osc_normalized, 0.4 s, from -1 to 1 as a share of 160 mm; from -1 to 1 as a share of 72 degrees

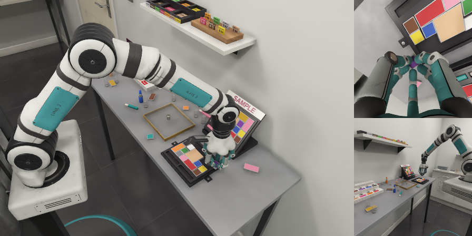R 620 -91 71, 0 -1 -100, 94 35 0, 19, tips 0 -16 145, 18 -6 146, 10 15 145, -11 15 145, -16 -4 146. Base. Camera 278 -606 826, 25 70 -67, 94 -34 0

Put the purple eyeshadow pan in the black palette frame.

[-0.075, 0.298, -0.098, -0.003, -0.002, -0.052, 0.95, 0.000, 0.000, 0.000, 0.000, 0.000, 0.000, 0.000, 0.000, 0.000, 0.000, 0.000, 0.000, 0.000, 0.000, 0.000, 0.000, 0.000, 0.000]
